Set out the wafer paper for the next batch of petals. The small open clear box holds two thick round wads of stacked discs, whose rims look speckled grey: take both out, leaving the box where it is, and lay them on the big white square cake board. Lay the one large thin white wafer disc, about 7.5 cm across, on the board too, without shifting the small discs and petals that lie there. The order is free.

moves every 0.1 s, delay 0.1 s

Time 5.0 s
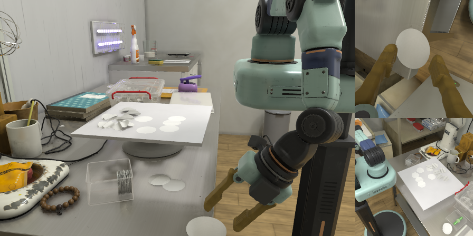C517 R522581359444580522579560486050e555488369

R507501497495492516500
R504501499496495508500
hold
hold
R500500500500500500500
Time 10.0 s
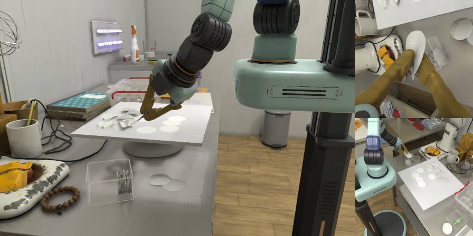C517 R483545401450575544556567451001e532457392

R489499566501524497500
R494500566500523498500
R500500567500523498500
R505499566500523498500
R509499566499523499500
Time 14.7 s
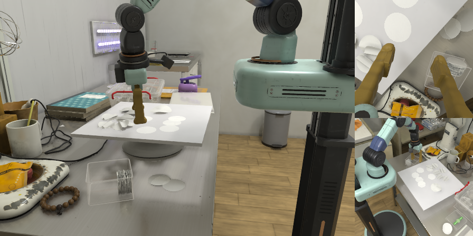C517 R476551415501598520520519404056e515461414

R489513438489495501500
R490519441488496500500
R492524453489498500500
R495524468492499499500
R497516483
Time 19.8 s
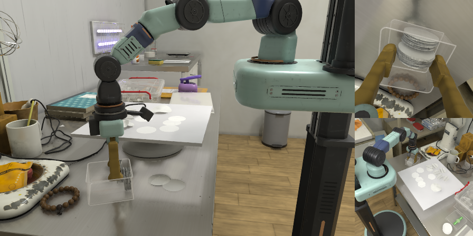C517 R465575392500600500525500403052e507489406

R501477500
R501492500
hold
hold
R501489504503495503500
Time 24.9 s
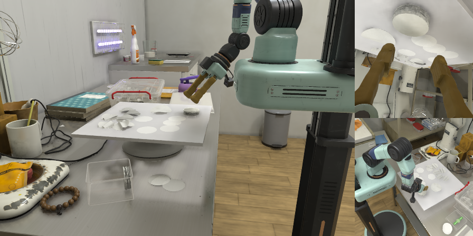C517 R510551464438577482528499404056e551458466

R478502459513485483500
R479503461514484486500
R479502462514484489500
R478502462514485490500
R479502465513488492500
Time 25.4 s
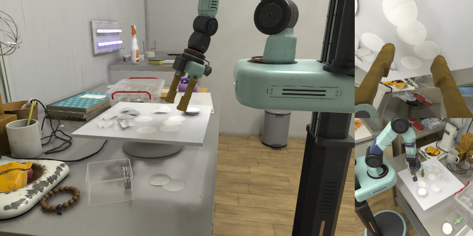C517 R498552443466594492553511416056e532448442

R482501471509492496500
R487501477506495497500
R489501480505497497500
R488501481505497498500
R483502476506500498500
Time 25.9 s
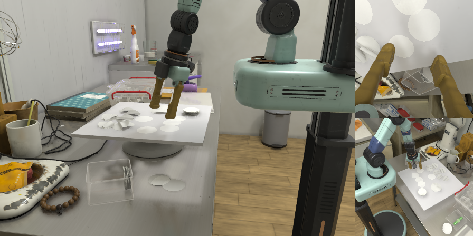C517 R490552429475597504563519425056e525449427

R475502463506504497500
R471503453504509496500
R471504449499515496500
R473507452495519495500
R478515460491521493500
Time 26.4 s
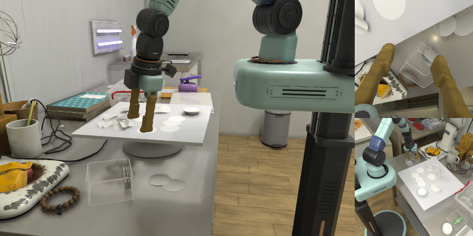C517 R477554407484598513551520416056e519457411

R482521468489520491500
R486522476489517492500
R491517484491513494500
R496509493
hold
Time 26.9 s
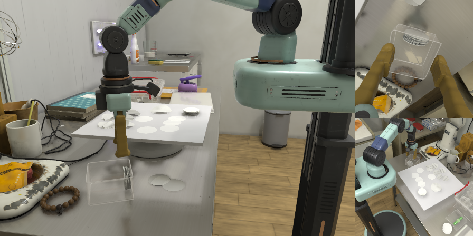C517 R469563393500600501525501403056e510475407

R499500501499500501500
hold
hold
hold
R500513500
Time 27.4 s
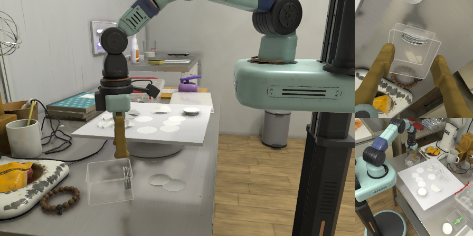C517 R469564393500600500525500403056e509476407

R500527501
R500531501
R499528500
R500526500
R500523500
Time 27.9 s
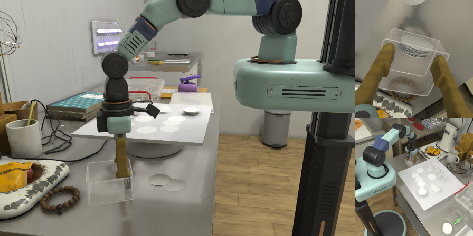C517 R469577394500600500525500403056e507485406

R500513500
R500504500
hold
R500500500500500500495
hold
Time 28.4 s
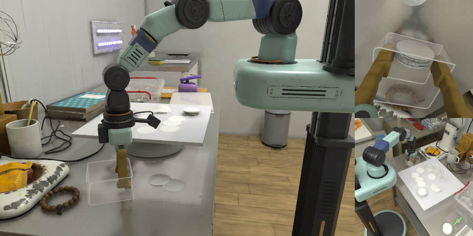C517 R469582394500600500525500403056e507491406

hold
R500500500500500500505
hold
hold
R500497501
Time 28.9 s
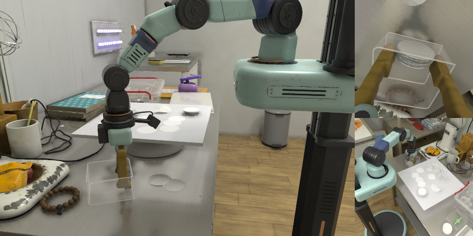C517 R469582393500600500525500403053e507491406

R500482501
R500466500
R501459500
R501462500
R501477500
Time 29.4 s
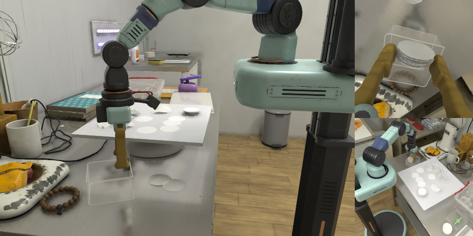C517 R469568394499600500525500403052e508480407

R500492500
hold
hold
hold
R500483507503504503500
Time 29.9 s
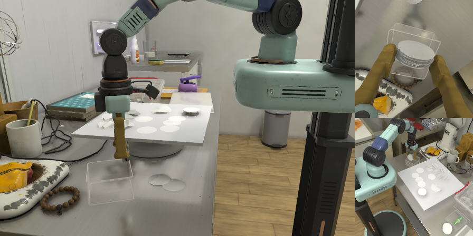C517 R469564393500600500525500403052e509476407

R499468515507509507500
R499463530511515509500
R499468545514521509500
R498480557514525509500
R498492563514526508500
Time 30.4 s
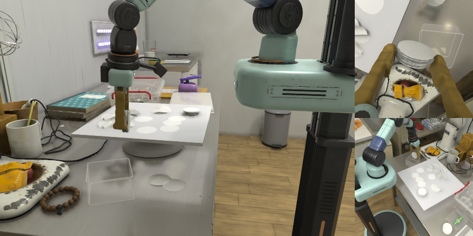C517 R468549408489598517499517401052e514463409

R498498565513527508500
R499499565513527509500
R499499566512526511500
R499499566512526513500
R499499565511525514500
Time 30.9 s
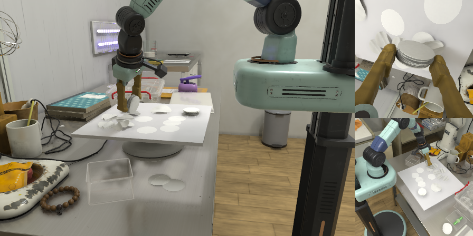C517 R467549442488590542450531419052e513462419

R499499565510525515500
R498498565509524516500
R498498564509523518500
R498498564510522520500
R499499563509521520500
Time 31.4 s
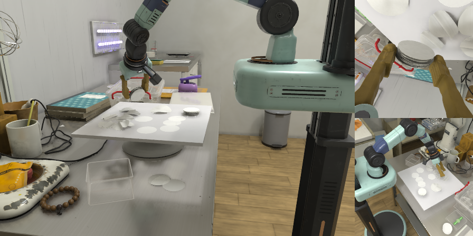C517 R467548476486578561414521454052e511466432

R499504557508518519500
R499510546507514516500
R499519527505508510500
R499524511502503505500
R499518502
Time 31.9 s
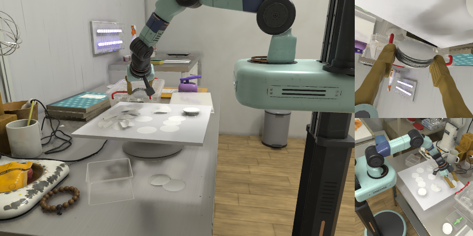C517 R466554499484567572402501478052e509477443

R500509499
R501505496
R502505494
R502506494
R501507494
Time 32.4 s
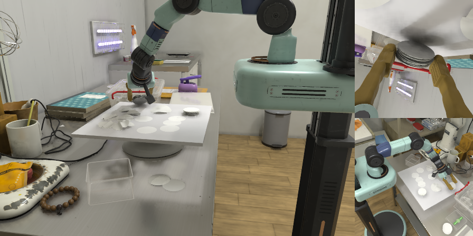C517 R466559498484567573402500478052e508482443

R501508495
R500508496
R500506498
hold
hold
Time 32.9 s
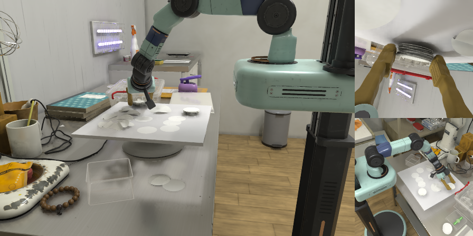C517 R467562495484567573402500478052e508484442

hold
R500500501500500500515
R500500501500500500514
hold
hold
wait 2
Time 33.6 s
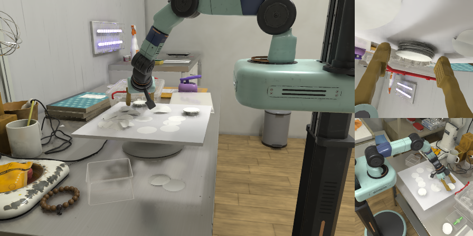C517 R467562495484567572402500478066e508484442

R500493499
R501481498500500499500
R501469496
R501458496
R501458496
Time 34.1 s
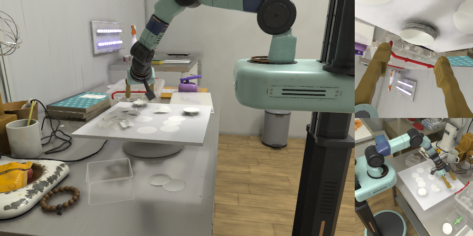C517 R467552494484567572402500478066e509477441

R501465496
R501477498500501501500
R500490499
R500498500
hold
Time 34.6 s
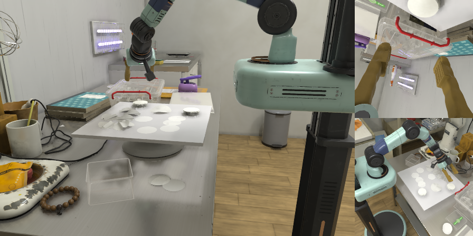C517 R467539493484567572402499479066e513466439

hold
hold
hold
hold
hold
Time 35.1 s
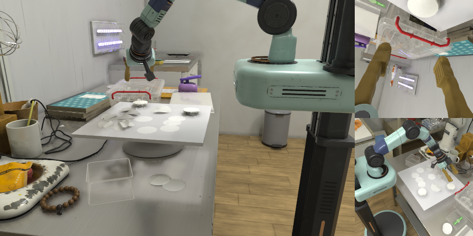C517 R467539493484567572402499479066e513466439

hold
hold
hold
hold
hold
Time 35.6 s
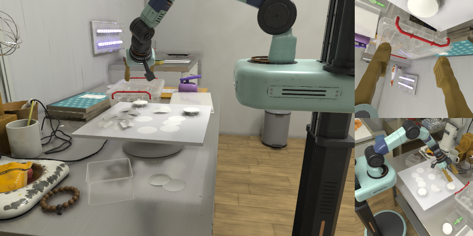C517 R467539493484567572402499479066e513466439

done
